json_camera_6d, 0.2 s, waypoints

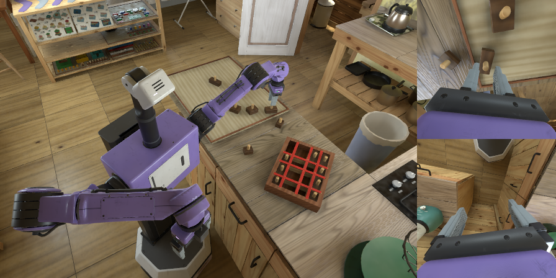R -44 279 726, 0 66 75, 64 -58 50, 94. L 366 -218 1485, 1 66 75, -13 -74 65, 34. Base. Camera 1067, 0 -66 -75
{"right": {"position": [-0.044, 0.279, 0.726], "rotation": [-0.768, -0.479, 0.425, 0.640, -0.580, 0.504], "gripper": 0.094}, "left": {"position": [0.366, -0.218, 1.485], "rotation": [-0.991, 0.103, -0.083, -0.132, -0.745, 0.654], "gripper": 0.034}, "base": [0.000, 0.000, 0.000]}

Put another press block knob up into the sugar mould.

{"right": {"position": [-0.044, 0.280, 0.726], "rotation": [-0.768, -0.479, 0.424, 0.640, -0.580, 0.504], "gripper": 0.094}, "left": {"position": [0.368, -0.212, 1.491], "rotation": [-0.991, 0.103, -0.083, -0.132, -0.745, 0.654], "gripper": 0.034}, "base": [0.000, 0.000, 0.000]}
